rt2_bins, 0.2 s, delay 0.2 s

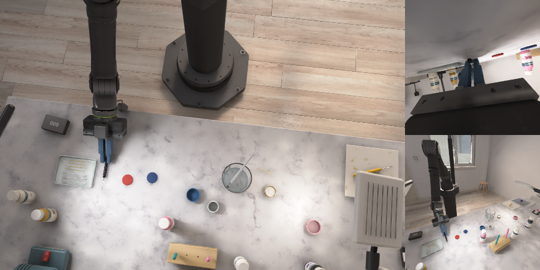R 601 314 17, 58 61 -55, -72 69 0, 8. Camera 471 629 1007, -13 -19 -97, -79 61 -2

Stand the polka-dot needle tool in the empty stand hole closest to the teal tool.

0 128 128 143 128 128 128 255
